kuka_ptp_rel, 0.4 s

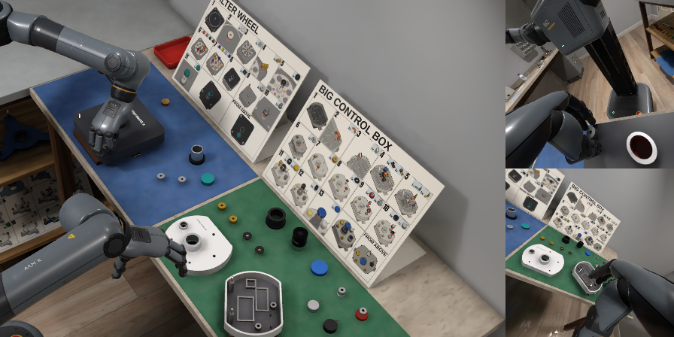R joints 74 121 -61 120 -78 60 -156, 465 -317 1073, 0 0 -100, 100 0 0, 96, tips 17 -13 122, 29 106 123, 6 107 125, -18 107 121. L joints 75 70 -67 102 132 -90 -91, 482 184 927, 0 0 -100, 74 68 0, 27, tips 17 -25 124, 25 -68 125, 6 -69 125, -13 -40 66. Torso joints 579. Base. Camera 291 -1117 2180, 30 64 -71, 93 -35 8

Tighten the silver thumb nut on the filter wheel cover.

R: PTP_REL {A1 -0.09, A2 -0.05, A3 -0.10, A4 -0.01, A5 -0.09, A6 -0.15, A7 0.01}
L: PTP_REL {A1 -1.70, A2 13.85, A3 -2.07, A4 14.00, A5 -3.59, A6 25.95, A7 31.03}
L: GRIP(27.6)
SET_torso({t1 0.9})
